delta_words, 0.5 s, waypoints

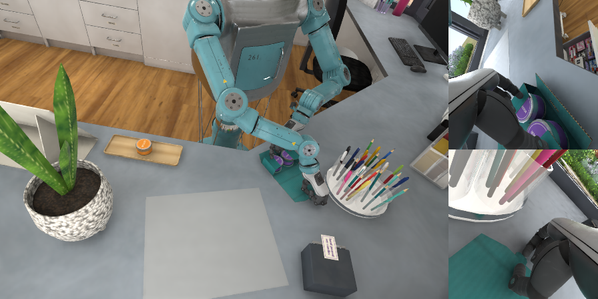R 414 776 499, -2 100 3, 60 4 -80, 7, tips 18 32 106, 18 64 108, 6 43 74. L 316 719 665, 14 96 -22, 85 0 53, 54, tips 15 0 125, 15 -94 125, 6 -44 74. Base. Camera 773, 9 74 67, 99 -12 0

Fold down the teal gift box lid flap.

R left 3 down 2 away 2 tipnear 7 tipright 5 open 1t500498500i500498500m500500499 L right 2 down 11 away 1 tipaway 0 close 15t503495501i502503501m500500500 B500500500
